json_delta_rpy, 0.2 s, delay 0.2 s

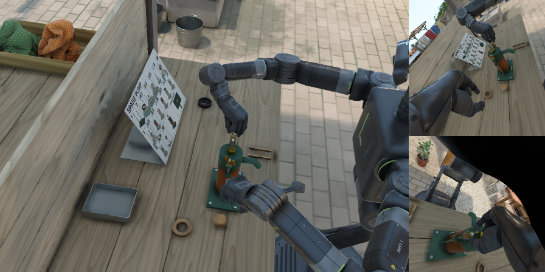R 492 -62 1021, 0 16 -99, -90 42 7, 10, tips 16 29 124, 15 64 125, 7 44 74, -9 40 66, -21 39 59. L 450 301 1105, 4 -7 -100, -53 85 -9, 9, tips 16 -29 125, 15 -63 125, 6 -44 74, -10 -40 66, -21 -39 59. Base. Camera 492 947 2000, 7 -70 -71, -99 -16 6

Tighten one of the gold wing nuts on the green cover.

{"right": {"position": {"x": -0.3, "y": 0.0, "z": -0.6}}}
